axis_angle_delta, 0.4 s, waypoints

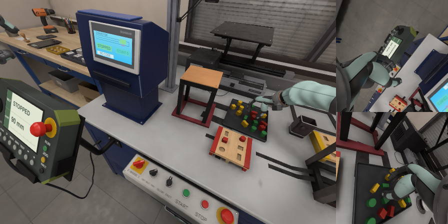R 540 -512 91, -2 1 -100, 100 7 -2, 35, tips 13 16 104, 20 63 105, 5 63 105. L 486 201 420, 52 -59 -62, 41 -46 79, 30, tips 13 -18 104, 20 -61 105, 6 -61 105. Base. Head -12 32. Camera 192 -19 498, 70 -17 -69, -20 -98 4

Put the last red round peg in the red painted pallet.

right position: 3.2 -6.5 -2.8; rotation: -0.02 -0.07 1.00 16.5; gripper: 3.5; thumb: 0.0 0.0 0.0; index: 0.0 0.0 0.0; middle: 0.0 0.0 0.0
left position: 0.0 -0.1 0.0; rotation: 0.34 0.91 -0.25 0.1; gripper: 3.0; thumb: 0.0 0.0 0.0; index: 0.0 0.0 0.0
base: 0.0 0.0 0.0
